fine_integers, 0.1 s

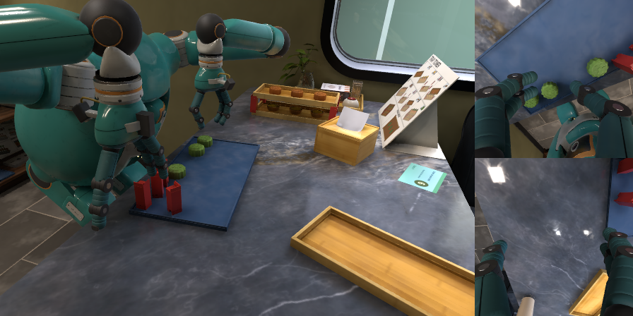R 382 -419 187, 0 0 -100, 0 100 0, 126, tips 0 -75 146, 12 74 147, -12 74 147. L 327 11 144, 0 0 -100, -49 -87 0, 44, tips 0 31 146, 12 -30 146, -12 -30 146. Base. Camera 668 -775 472, -28 84 -46, 94 33 4
38225,-41908,18682,1,-31412,23,12610,0,-7490,14558,1151,7364,14674,-1152,7364,14674,32739,1060,14388,-30370,7875,-25,4395,0,3107,14579,1152,-3010,14637,-1152,-2986,14636,0,0,0

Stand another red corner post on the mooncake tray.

38218,-41909,18710,0,-31423,1,12610,0,-7487,14559,1152,7360,14675,-1151,7360,14675,31218,-2350,14288,-29570,10493,-30,4252,0,2999,14524,1152,-3010,14737,-1151,-2927,14639,4,16,1
